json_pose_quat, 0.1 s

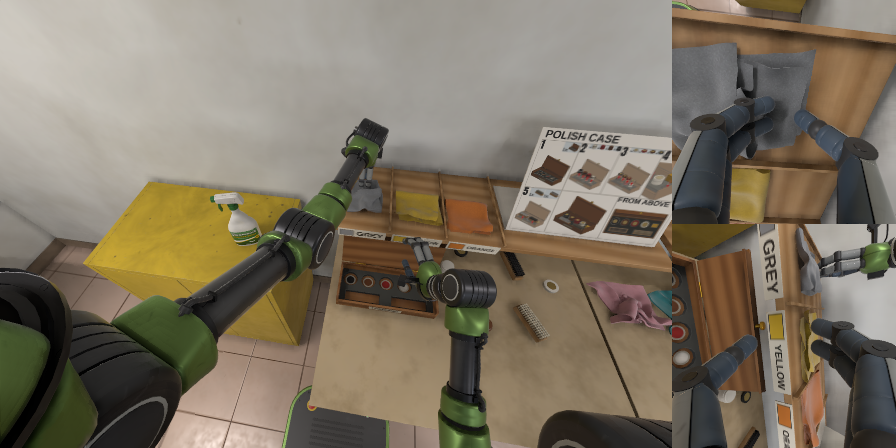R 505 -134 1170, 85 34 -41, 43 0 90, 52, tips 0 -35 145, 12 34 147, -12 34 147. L 788 6 1161, 0 0 -100, 100 0 0, 19, tips 0 19 145, 12 -17 147, -12 -17 147. Base. Camera 108 10 1811, 59 9 -80, 14 -99 0
{"right": {"position": [0.505, -0.134, 1.170], "rotation": [0.266, 0.524, 0.655, 0.475], "gripper": 0.052, "thumb": [0.000, -0.035, 0.145], "index": [0.012, 0.034, 0.147], "middle": [-0.012, 0.034, 0.147]}, "left": {"position": [0.788, 0.006, 1.161], "rotation": [0.001, 0.708, 0.706, 0.003], "gripper": 0.019, "thumb": [0.000, 0.019, 0.145], "index": [0.012, -0.017, 0.147], "middle": [-0.012, -0.017, 0.147]}, "base": [0.000, 0.000, 0.000]}

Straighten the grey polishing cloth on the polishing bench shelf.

{"right": {"gripper": 0.053, "thumb": [0.000, -0.036, 0.145]}, "left": {"position": [0.788, 0.006, 1.148], "thumb": [0.000, 0.019, 0.146], "index": [0.012, -0.018, 0.147], "middle": [-0.012, -0.018, 0.147]}}
